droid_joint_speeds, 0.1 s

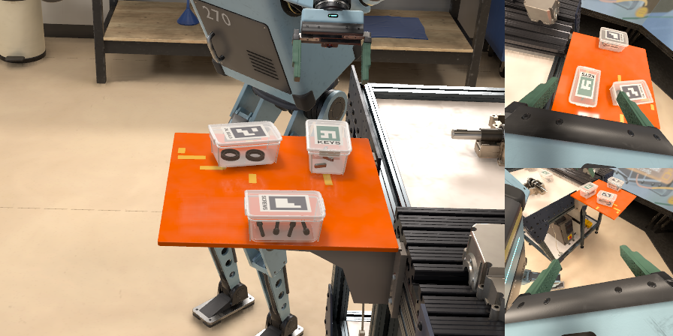R joints 103 27 -29 132 -84 88 4, 340 -34 1204, 15 80 -58, 96 1 26, 110. L joints 61 122 -22 132 -107 70 79, 396 542 1137, 54 51 -67, 68 -73 0, 110. Torso joints 406. Camera 1505 1403 1724, -63 -60 -49, -70 71 4

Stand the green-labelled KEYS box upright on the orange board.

[0.00, 0.00, 0.00, 0.00, 0.00, 0.00, 0.00, 0.00, -0.01, 0.01, 0.04, 0.00, 0.03, 0.02, -0.01, 0.00, 0.000]
